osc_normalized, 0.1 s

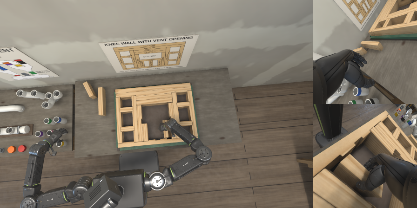R 372 -307 83, -1 -33 -94, -5 94 -33, 39, tips 12 13 105, 17 64 105, 3 64 105, -11 64 102, -24 62 92. L 383 421 249, 0 -1 -100, -88 48 0, 48, tips 13 -9 104, 18 -70 105, 3 -69 105, -10 -70 102, -23 -72 92. Base. Camera 304 -232 1460, 20 -1 -98, -10 -100 0

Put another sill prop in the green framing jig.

[-0.001, -0.008, 0.015, -0.018, 0.001, 0.000, -0.28, 0.000, 0.000, 0.000, 0.000, 0.006, 0.000, 0.000, 0.007, 0.000, 0.000, 0.006, 0.000, 0.000, 0.010, 0.000, 0.000, 0.000, 0.000, 0.000, 0.000, 0.000, -0.20, 0.000, 0.000, 0.000, 0.000, 0.000, 0.000, 0.000, 0.000, 0.000, 0.000, 0.000, 0.000, 0.000, 0.000, 0.000, 0.000, 0.000, 0.000]
